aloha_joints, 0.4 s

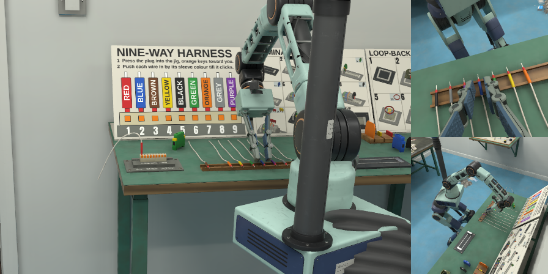R joints 22 45 0 82 -1 93 -1, 400 -149 38, -60 23 -77, 35 94 0, 20. Torso joints 230. Base. Camera -752 818 520, 79 -54 -28, -55 -83 5
[0.382, 0.783, 0.008, 1.433, -0.013, 1.622, -0.012, 0.14, 0.230, 0.000, 0.000, 0.000]

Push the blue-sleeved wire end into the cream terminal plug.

[0.382, 0.796, 0.008, 1.433, -0.016, 1.612, -0.017, 0.14, 0.230, 0.000, 0.000, 0.000]
